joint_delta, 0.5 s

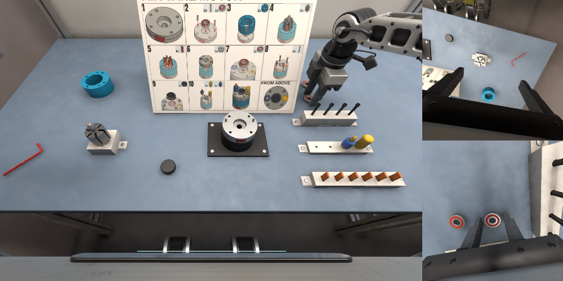R joints 86 42 -105 67 -85 73 114, 542 -310 17, 0 0 -100, -100 0 0, 40. L joints 118 75 -84 115 -67 116 -133, 324 331 303, 0 0 -100, 0 100 0, 110. Torso joints 377. Base. Head 0 57. Camera 110 0 436, 54 0 -84, 0 -100 0

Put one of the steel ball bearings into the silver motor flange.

R494494500491500496497460 L500499500499500500500500 B500500500 E500500
